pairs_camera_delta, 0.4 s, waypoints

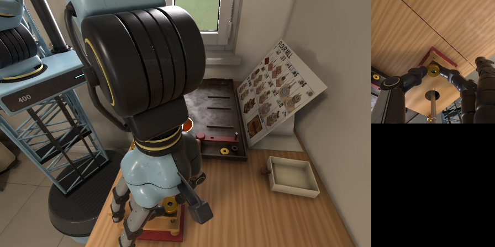R -30 152 345, 2 75 66, -86 35 -37, 24, tips 0 -24 176, 30 99 175, 0 23 178, -30 94 176. Camera 1364, -3 -75 -66

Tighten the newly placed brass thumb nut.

position x=+0 y=+0 z=+0 rotation rx=-0.1 ry=-12.4 rz=-11.4 grip=+2 thumb thumb_x=+0 thumb_y=-1 thumb_z=+0 index index_x=+0 index_y=+0 index_z=+0 middle middle_x=+0 middle_y=+1 middle_z=+0 ring ring_x=+0 ring_y=+0 ring_z=+0
